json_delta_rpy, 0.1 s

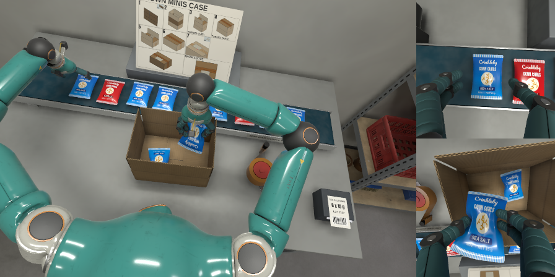R 440 -59 1023, -1 0 -100, 3 100 0, 45, tips 0 -36 145, 12 26 147, -12 27 147. L 675 444 933, 40 2 -92, -1 -100 -3, 82, tips 0 50 146, 12 -49 147, -12 -49 147. Base. Camera 43 -62 1745, 47 -6 -88, 10 -99 11

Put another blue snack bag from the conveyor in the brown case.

{"right": {"position": {"x": -0.5, "y": 0.0, "z": -0.2}, "grip": 0.33}, "left": {"position": {"x": 0.3, "y": -0.3, "z": -0.5}, "rotation": {"roll": 0.0, "pitch": -0.1, "yaw": 0.2}}}
